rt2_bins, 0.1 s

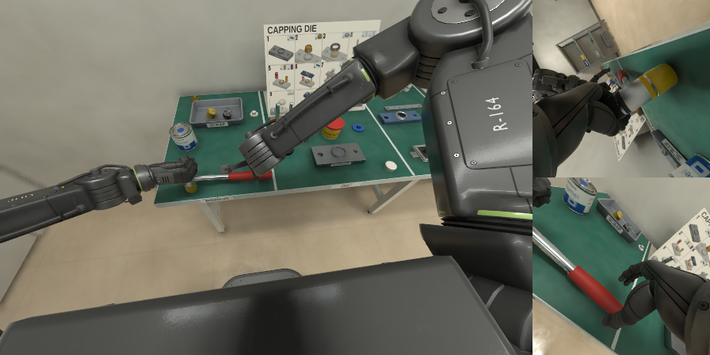R 442 -15 58, 0 -1 -100, 100 4 -1, 63, tips 13 1 104, 20 77 105, 5 77 105, -8 34 55, -18 32 50. L 467 159 85, 89 -34 -32, 38 92 10, 0, tips 13 -38 101, 19 -41 103, 4 -30 99, -9 -36 47, -19 -35 42. Base. Camera 122 -8 491, 54 -7 -84, -13 -99 0

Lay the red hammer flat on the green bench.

0 128 128 128 128 128 128 55 128 128 128 128 128 128 128 128 128 128 128 128 128 128 128 130 128 127 128 133 130 255 128 128 128 128 128 128 128 128 128 128 128 128 128 128 128 128 128 128
